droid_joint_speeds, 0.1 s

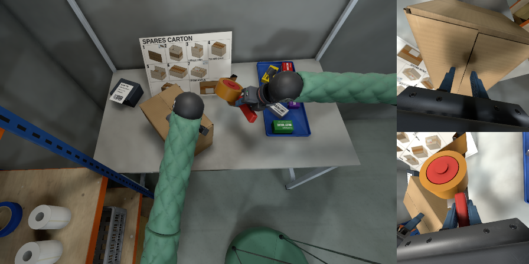R joints 36 49 -57 120 36 -69 -86, 706 -175 220, 50 22 -84, -41 -79 -45, 22. L joints 29 16 -39 104 14 -97 44, 786 52 208, 44 2 -90, -6 100 0, 36. Torso joints 914. Base. Camera 414 157 845, 40 -19 -90, -52 -85 -6

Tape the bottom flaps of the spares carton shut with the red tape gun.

[0.12, 0.01, 0.24, -0.05, 0.68, 0.11, 0.05, 1.00, 0.00, 0.00, 0.00, 0.00, 0.00, 0.00, 0.00, 0.68, 0.000, 0.000, 0.000, 0.00]
